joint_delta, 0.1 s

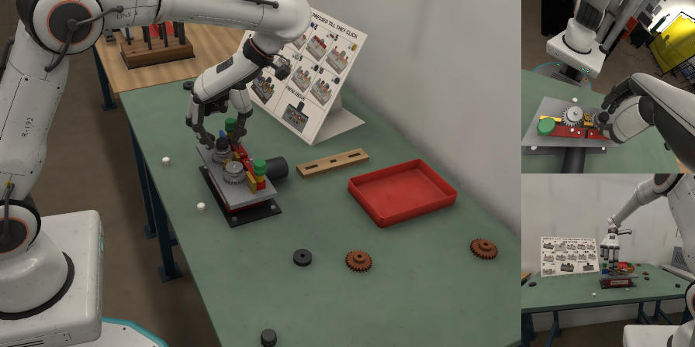R joints -21 25 85 -29 130 162, 471 206 128, 0 0 -100, -99 16 0, 34, tips 21 37 177, 34 92 178, 9 91 178, -14 57 88, -31 56 80. Torso joints 392. Base. Camera 358 -677 755, 17 75 -64, 98 -22 0

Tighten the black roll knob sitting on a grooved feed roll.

R491503489466527451497t499503500i500499500m500500500r500501504l500500502 B500500500
